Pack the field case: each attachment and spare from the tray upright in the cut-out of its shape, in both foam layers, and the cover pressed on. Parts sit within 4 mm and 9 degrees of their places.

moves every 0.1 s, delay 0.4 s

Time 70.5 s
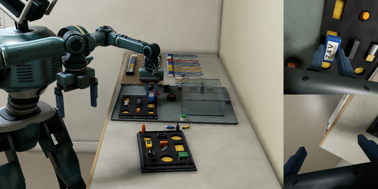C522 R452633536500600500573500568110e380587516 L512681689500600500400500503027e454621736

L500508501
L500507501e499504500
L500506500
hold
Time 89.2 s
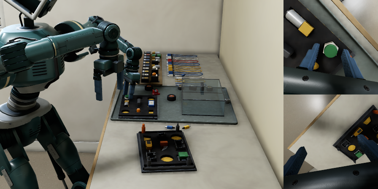C522 R474633572500600500553500585110e410588534 L484690710485599492452500588048e440613765

L532495546504495495500e494500501
L532498547504494494500e498499500
L532501547504494494500
L532503546504495494500
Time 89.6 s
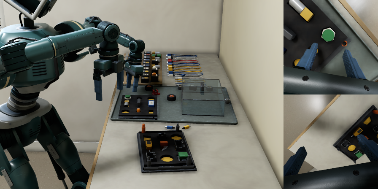C522 R474633572500600500553500585110e410588534 L489682718487599493451499587055e437614765

L527504539503496495500e506503498
L521505530502497497500
L512504516
L504502506501500499500
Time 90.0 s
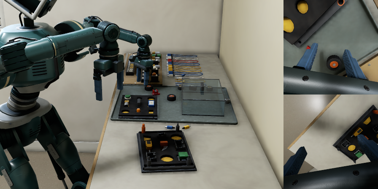C522 R474633572500600500553500585110e410587534 L503682738496600498443499582055e436614766

hold
hold
hold
hold
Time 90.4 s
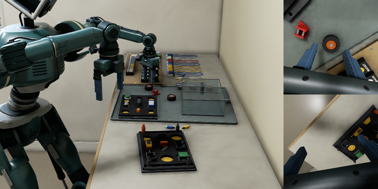C522 R474633572500600500553500585110e410587534 L510683749499600499441500580055e438615765

L500510500
L500519500500501500500
L500520500
L500515499
L500510499
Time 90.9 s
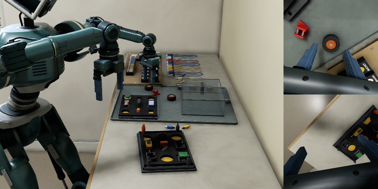C522 R474633572500600500553500585110e410587534 L510684749500600500441500581055e438615765

L500506500
hold
hold
hold
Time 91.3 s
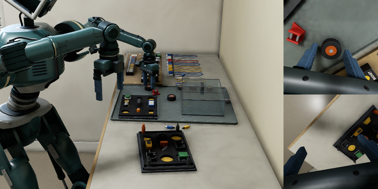C522 R474633572500600500553500585110e410587534 L510691749500600500442500581055e440614765

L500500500500500500460
L500500500500500500460
L500500500500500500460
L500500500500500500490
L500500500500500500490
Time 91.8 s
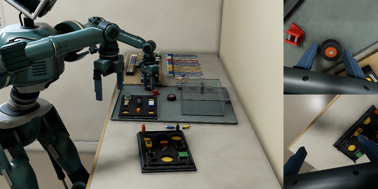C522 R474633572500600500553500585110e410587534 L510692749500600500442500581055e440614765

L500500500500500500490
L501492498
L501478495
L502469484e500502500
L505469468500501501500
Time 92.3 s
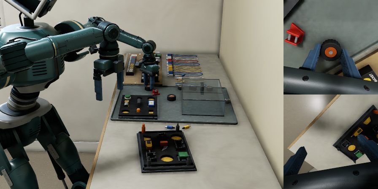C522 R474633572500600500553500585110e410587534 L510692749500600500442500581043e440614765

L508475455500502501500
L509483449500503500500
L509489447500503500500
L509493446500503500500
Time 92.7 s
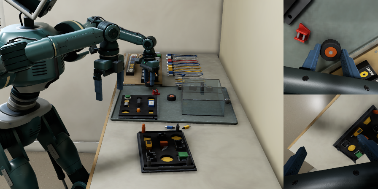C522 R474633572499600500553500585110e410588534 L511686747500600500442500581043e439614765

L509497447499503500500
L509499447499503500500
L509500446499503500500
L509500446500504500500
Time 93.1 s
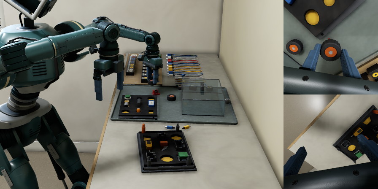C522 R474633572500600500553500585110e410588534 L515676725500600501445499583043e450614762

L510500446500504500500
L510500447499504500500
L509500446499504500500e536497467
L509500446500504500500e535497463
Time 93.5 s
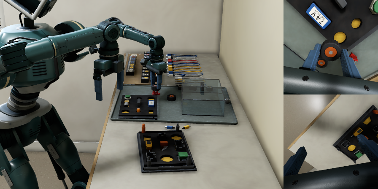C522 R474633572500600500553500585110e410588534 L519676702500600500448499586043e465614755

L510500446500504500500e532498460
L509500446499504500500e529500458
L509500447499504499500e525499457
L509500447499503499500e522499454
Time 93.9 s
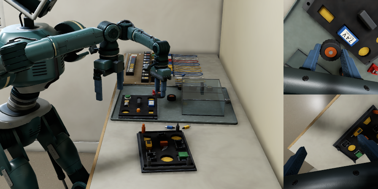C522 R474633572500600500553500585110e410587534 L523676679499600500454499589043e482614742

L510500447500503500500
L509500446500503500500
L509500447500503499500
L509500447499503499500
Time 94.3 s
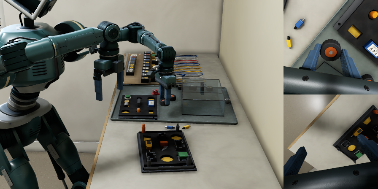C522 R474633572500600500553500585110e410587534 L527676656499600500459499591043e494613724

L510501447499503500500
L510502447499503500500
L508507455500502499500e497502450
L506516467
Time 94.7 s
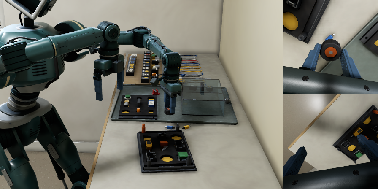C522 R474633572500600500553500585110e410587534 L531676634499600501463499593043e502614702

L504516481500501499500
L502509493
hold
hold
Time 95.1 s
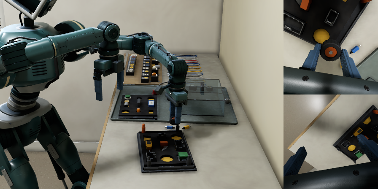C522 R474633572500600500553500585110e410587534 L534676614498600500466499594043e502615679

hold
L501509501
L501517501
L500517501
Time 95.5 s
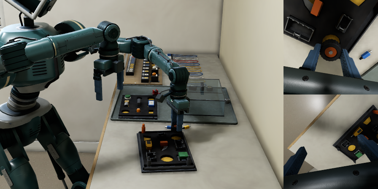C522 R474633572500600500553500585110e410587534 L536681607499600500467499594043e501617673

L500511500
L500509500
L500509500
L500507500
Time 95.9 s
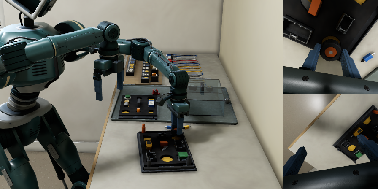C522 R474633572500600500553500585110e410587534 L536686607499600500467499594043e501619673

L500505500
L500503500
hold
L500501500
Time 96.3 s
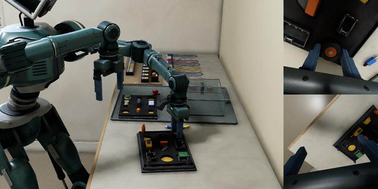C522 R474633572500600500553500585110e410587534 L536690607499600500467499594043e500622672

hold
L500501500500500500512
L500500500
hold
L500498500
L500495500
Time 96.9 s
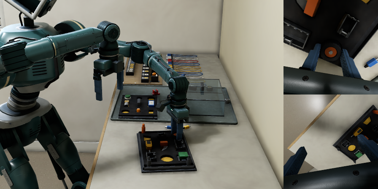C522 R474633572500600500553500585110e410587534 L536691607500600500467500594043e500622672

L500483501
L500471505
L501469519e505481525
L501478536500499500500
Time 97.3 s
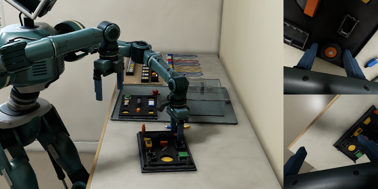C522 R474633572500600500553500585110e410587534 L536691607500600500467499594055e500622672

L502488548500498500500
L502496553500498500500
L501500553500498500500
L501500553500498501500
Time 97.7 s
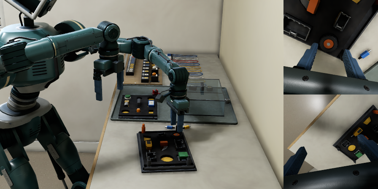C522 R474633572500600500553500585110e410587534 L536682609500600500467500594055e502617677

L501500553501497501500e491496545
L501500553501497500500e488494545
L501500553500497500500
L502499553
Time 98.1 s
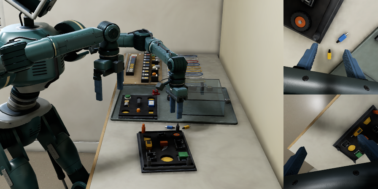C522 R474633572500600500553500585110e410587534 L536678629501600500465500594055e502615699

L502500554501498501500
L502500554501497500500
L502500553500497500500
L502500553500497500500
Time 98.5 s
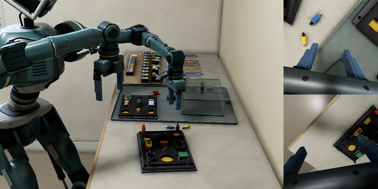C522 R474633572499600500553500585110e410588534 L537678654501600500461500592055e497614718

L501501553
L501503553501498500500
L502505553501498500500
L502507551500498500500
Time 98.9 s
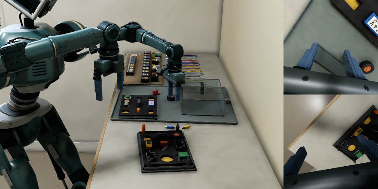C522 R474633572500600500553500585110e410588534 L537678675500600500458500591055e488614734

L502510542
L501512531501499500500
L500508517
L500503506
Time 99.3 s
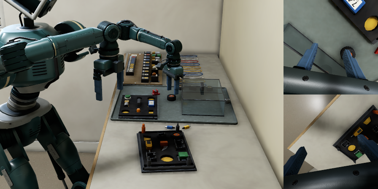C522 R474633572500600500553500585110e410588534 L538679700500600500455500589055e478615745

hold
hold
hold
hold
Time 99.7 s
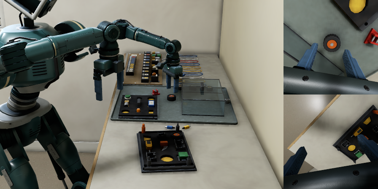C522 R474633572500600500553500585110e410588534 L538683714500600501453499588055e473615750

L499510499
L499520499
L500522500499500501500
L500517500
L500510500
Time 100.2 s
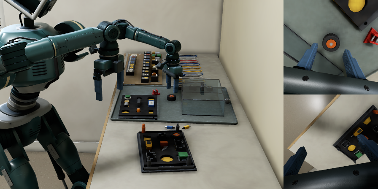C522 R474633572500600500553500585110e410588534 L538683714500600501453499588055e473615750

L500506500
hold
hold
hold
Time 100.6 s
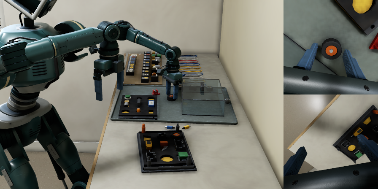C522 R474633572500600500553500585110e410588534 L538691714499600500453500588055e475616748

L500500500500500500460
L500500500500500500460
L500500500500500500460
L500500500500500500460
L500500500500500500490
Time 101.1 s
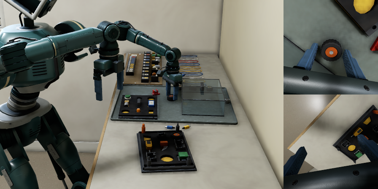C522 R474633572500600500553500585110e410588534 L538692714499600500453500588055e475616748

L500500500500500500490
L499492500500500500490
L499477499
L497464492500501499500
L491460482500503500500
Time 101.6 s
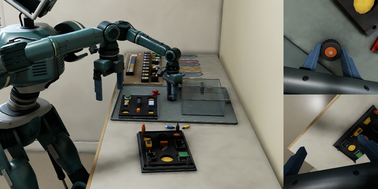C522 R474633572500600500553500585110e410588534 L538693714499600500453500588042e475616748

L485466471500505501500
L481480463500506501500
L480494461500507500500
L482504466500506500500
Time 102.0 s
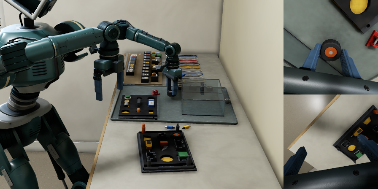C522 R474633572500600500553500585110e410588534 L537684712500600500454500589042e473615750

L488506476
L494504489
L499501497
hold
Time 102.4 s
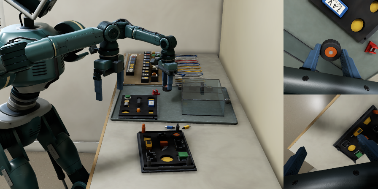C522 R474633572499600500553500585110e410588534 L530674698500600500461500592042e474614749

hold
hold
B501499499
B504495490
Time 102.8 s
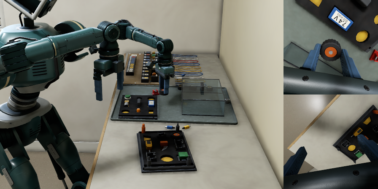C522 R474633572499600500553500585110e410588534 L527676692500600500464500593042e476615747

B509487474
B515479457
B519472445
B521470439
B520471442
B517476451
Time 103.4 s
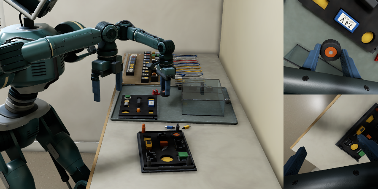C522 R472633567499600500556501583110e406588531 L529676685500600500467500594042e480615741

B512484467
B506492483
B505495488
B511492476
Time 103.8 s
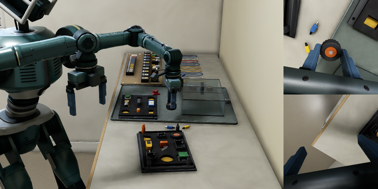C522 R459633541500600500568500574110e387588514 L533676649499600500481500598042e495615709

B520485458
B527478444
B529475438
B528476440
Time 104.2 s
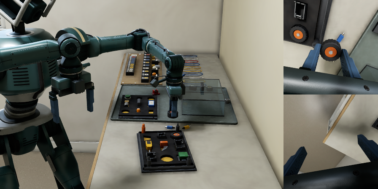C522 R450633527500600500574500567110e378588508 L533676628500600500490500600042e499615695

B523481450
B516487466
B507495486
hold
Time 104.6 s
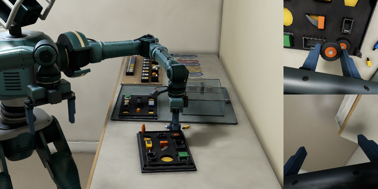C522 R438633508499600500582500557110e361588497 L533676598499600500503500600042e509615664

hold
hold
hold
hold
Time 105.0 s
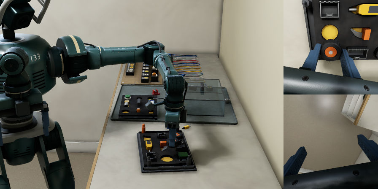C522 R423633490500600501589500546110e348588491 L529676567500600501516499599042e513615640

hold
L492502497500501500500
L485505494500502500500
L487510494500502500500
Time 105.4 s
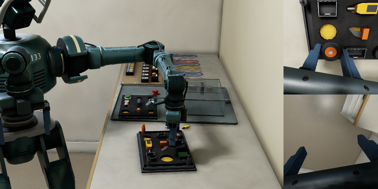C522 R423633491500600500589500546110e349588491 L529676568500600500515500599042e513615642

L493514497
L497511499
hold
L500500500
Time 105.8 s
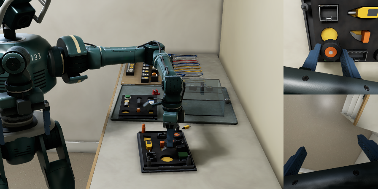C522 R423633491500600500589500546110e349588491 L527677568500600500517500599042e513615641

hold
hold
hold
L500509500
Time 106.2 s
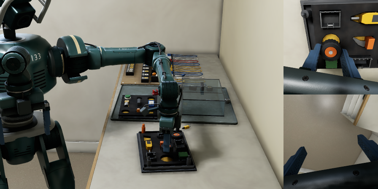C522 R423633491500600500589500546110e349588491 L524681566500600500518500598042e513616640

L500518500
L500519500
L500513500
L500509500
L500508500
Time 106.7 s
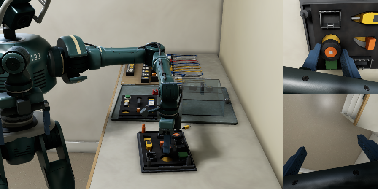C522 R423633491500600500589500546110e349588491 L524684566500600500518500598042e513616640

L500507500
L499506501
hold
L500501500
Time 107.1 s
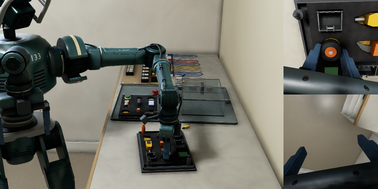C522 R423633491500600500589500546110e349588491 L524689566500600500518500598042e514617639

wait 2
L500500500500500500510
L500499500500500500508
L500498500
L500496500
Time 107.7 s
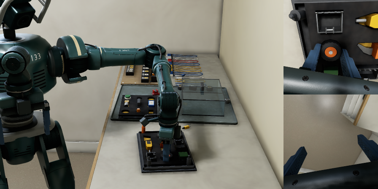C522 R423633491500600500589500546110e349588491 L524691566500600500518500598042e514617639

L500488500
L501479501
L507474504500499500500
L512475509500497500500
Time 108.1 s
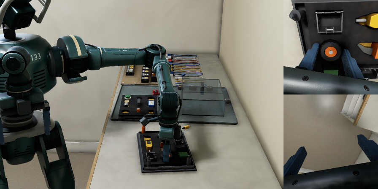C522 R423633491500600500589500546110e349588491 L524691566499600500518500598050e514617639

L516484512500496500500
L516495513500496500500
L511500508
hold
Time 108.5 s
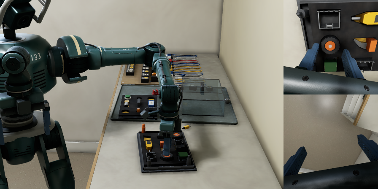C522 R423633491500600500589500546110e349588491 L525683567500600500517500599050e513616640

hold
hold
B498501500
B494503500
